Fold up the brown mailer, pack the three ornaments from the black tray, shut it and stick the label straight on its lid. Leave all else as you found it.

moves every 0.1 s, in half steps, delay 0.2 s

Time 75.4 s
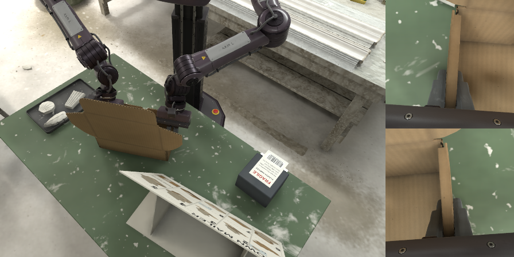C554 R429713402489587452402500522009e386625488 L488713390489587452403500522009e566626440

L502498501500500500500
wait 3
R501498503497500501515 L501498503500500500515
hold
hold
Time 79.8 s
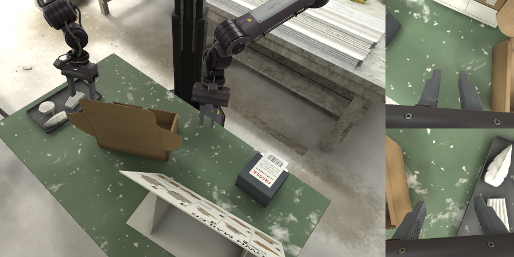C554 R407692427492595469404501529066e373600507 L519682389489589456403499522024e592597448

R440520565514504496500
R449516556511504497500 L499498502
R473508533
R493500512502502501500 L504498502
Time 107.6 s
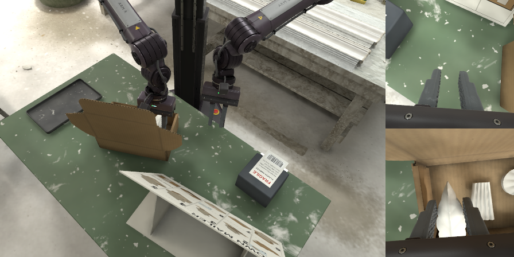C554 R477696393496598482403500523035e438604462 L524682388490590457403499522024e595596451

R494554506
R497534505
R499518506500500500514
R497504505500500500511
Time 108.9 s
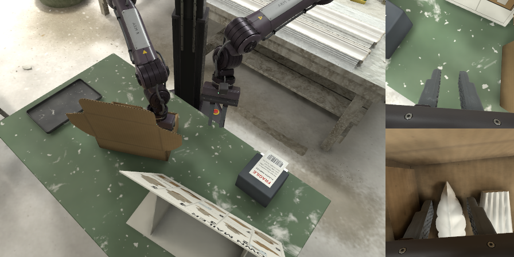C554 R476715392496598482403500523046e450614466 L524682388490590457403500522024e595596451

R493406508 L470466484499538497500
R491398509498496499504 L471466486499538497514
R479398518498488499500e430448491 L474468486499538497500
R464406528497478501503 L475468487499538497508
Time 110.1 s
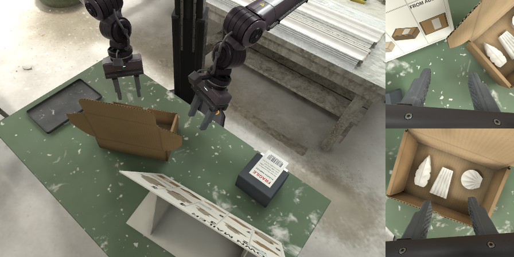C554 R454668408507596475403501476049e398591474 L508664377466591475451505587054e587587444

R442444544496462500500 L475484487499538497500
R440446543496464498500 L477488488499538497500
R441452536496464498500 L475492487499536497500
R445462522494464499500 L475494487497536496505
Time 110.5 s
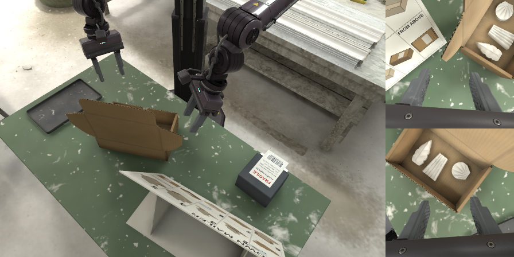C554 R442656418515595473414499449055e382586488 L503660374462591485478506597054e579584440

R447482494494464499500 L478496486499538497500
R450500462496464500500 L482498488499534497500
R454516434496464500500 L489500492498520499500
R455524419496466500500e531498447 L498500499498506499497
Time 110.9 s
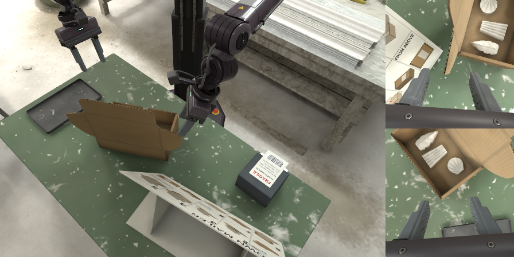C554 R429650419523594475431497428055e374583500 L497659371461592496507507600059e566581436

R457528415495466502500e543494434 L505500503500500500500
R459526416493466501500
R461524426493470501500 L504498505500500500507
R466520438493476501500
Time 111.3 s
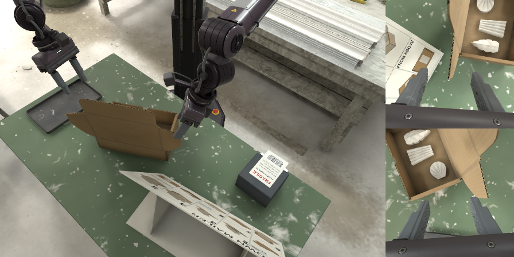C554 R418656401530593479453495412055e380583491 L496660369461592498513507599059e561581436

R481512464496486500500
R496502491
R502498505499500502500
hold
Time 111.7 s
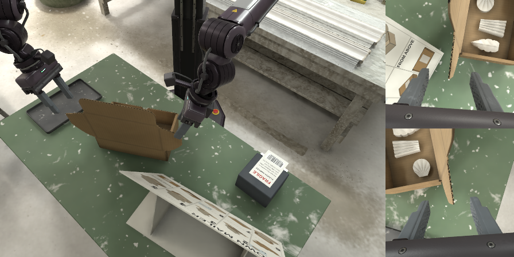C554 R412660389534592481467493406055e391583478 L496660369461592498513507599056e561581436

R503498504 L502498505
hold
hold
hold
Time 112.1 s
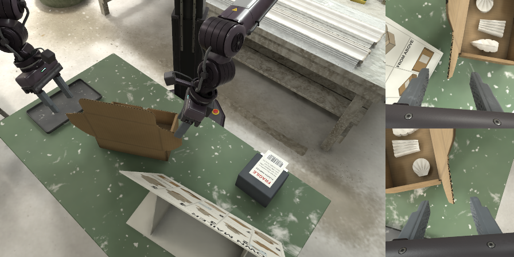C554 R412660390533592480467492406055e391583478 L496659370461592498513508599056e561581436

hold
hold
hold
R502498505 L503498506
R503498506 L503498506
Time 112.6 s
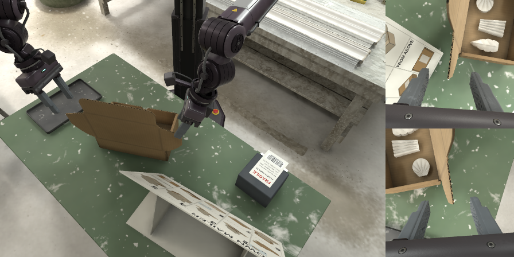C554 R412660389533592480467492406055e391583478 L496660370461592498513507599056e561581436

hold
hold
hold
R510524503506494501500 L492526510504506497500
R519552503512488502500 L483554514508510493500
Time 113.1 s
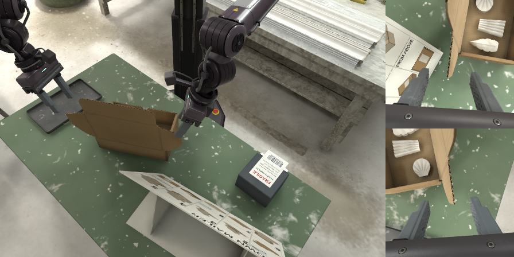C554 R412660390533592480467492406055e391583479 L496659370461592498513507599056e562581436

R521560503512488502500 L481564510511510492500
R517550502510490503500 L485552508510508494500
R511526506 L490526510505506496500
L499504511
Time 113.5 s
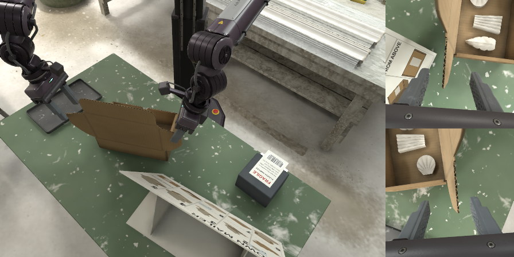C554 R415667390533593488472497404055e401586471 L494667371464593504518503598056e550585435

R502496513500500500500
R503498511500500500460 L504498509499498502460
R505500507500500500460 L503500506500498500460
R503500506500500500460 L503502506500500500460
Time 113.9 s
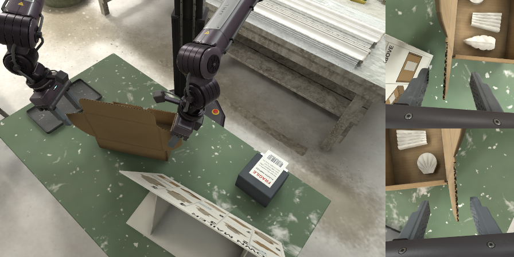C554 R416672389533594492476500403055e406588468 L492673371467594508521499598056e544587435

hold
L502498508500500500460
R502498508500500500460 L502496508500500500461
R502498508500500500466
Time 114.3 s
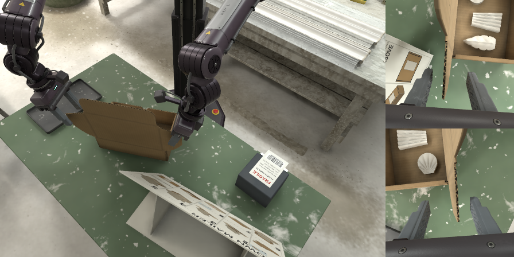C554 R416673389533594492476500403048e406588468 L492673371467594508521499598039e544587435

R504498509
hold
hold
hold
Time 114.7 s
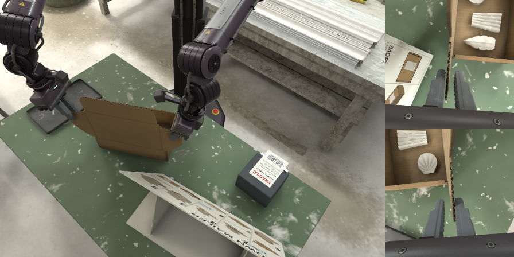C554 R416672389533594492476500403006e406588468 L492673371467594508521499598005e544587435

hold
R504500509500504500500 L504500509500498500500
R507504517497516501500 L505504516497484501500e540500497
R510504524495530502500 L504504525495470502500
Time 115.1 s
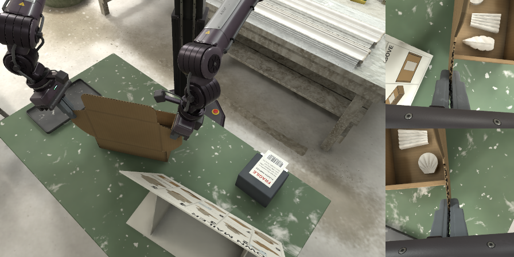C554 R416672389533594492475501403002e406588468 L492673371467594508521499598002e544587435

R512504525493536501500 L504504527494464503500
R513506523494536499500 L502506526495464504500
R512504520495536497500 L500504525497464505500
R513504518495536497500 L498506524497464505500
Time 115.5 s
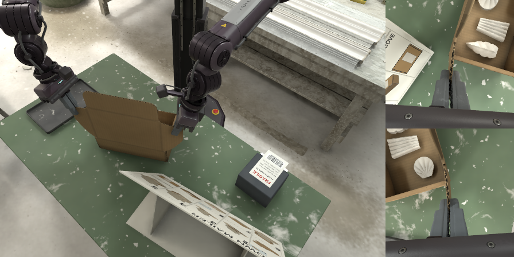C554 R417672393528594481454495411002e392590478 L492673375465594495499504600002e560588435

R514506517496538495500 L498506524497462505500
R514504517494538494500 L496506523497462505500
R514504517495536497500 L496506520497464505500
R514504517496536495500 L496506520499464506500
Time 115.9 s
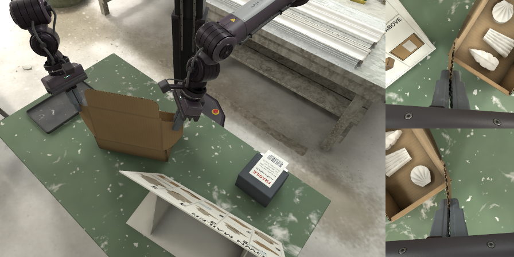C554 R419673396522592469431492428002e383594488 L492673380466592481470508595002e572591438

R515504515496538495500e493508512 L496506520499464506500
R514504512496538495500 L494506519499464506500
R514504512496536495500 L492506519499464506500
R515504510496536495500 L492506519498464508500e496510500
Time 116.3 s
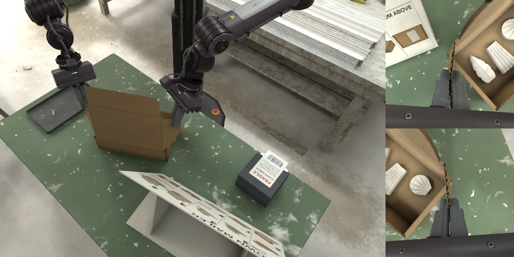C554 R422674399514590459414491450002e379597494 L491674383469590469444509583002e577595440

R515504510497536494500 L491506516498464508500
R513502509497536494500 L490504515499464506500
R514502508497536494500 L490504515500464509500
R515504506494536494500 L491506513498464508500
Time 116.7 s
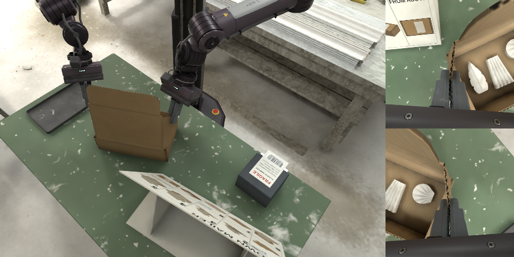C554 R425674401505588452403493477002e379600495 L489674386475588459423508564002e576597440

R515502506494536494500 L491506513497464510500
R515502506495536493500 L491506513497464510500
R515504506492536493500e517512482 L491506513497464510500
R514504508492536493500e517512482 L492508514494466511500e474516497
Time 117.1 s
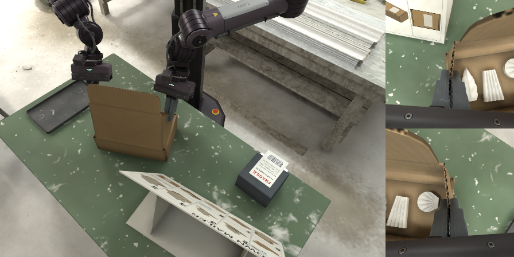C554 R428675402495585448400497505002e381603494 L487675389482585451408503540002e572601440

R512508511487532495500e513518493 L493512517490470510500e479520500
R510514515479526497500e504522505 L496518520484474512500e493524508
R510520519472516501500e491516520 L500524525475484512500e510518508
R508522523469506506500e486502522 L505526528471492511500e519506506
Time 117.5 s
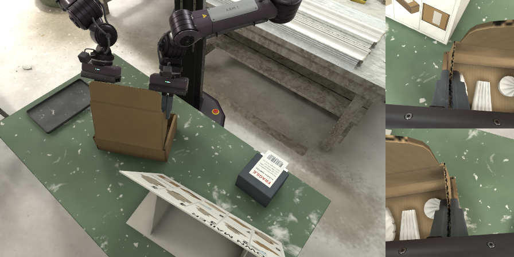C554 R431677404484580442405503530002e383606492 L484677391489580441401498516002e567605440

R509522525471502507500e488480505 L508526527472496510500e512490500
R507520524472502505500e500468484 L506524526473498508500
R504516518479502505500 L507520520478500506500
R501508510489500503500
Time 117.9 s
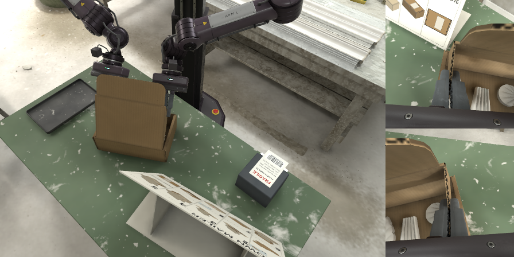C554 R433681409478564426406507534002e380606496 L485681397487563424401493511002e570606441

L505504503
hold
hold
R500498504502500501522
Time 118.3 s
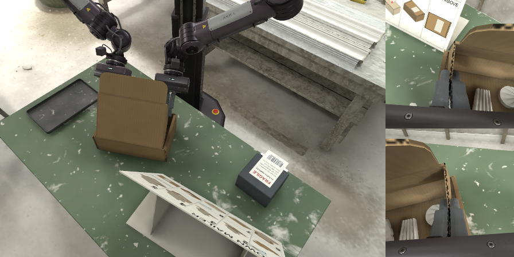C554 R433683410478557421406508533002e381601492 L485683398486557419401492512002e567602439

R500492509501498503528
R498476524496488511500
R497460539490478518532e494440490
R499456536487472516500e496442495
R496470528490470515522e497458501
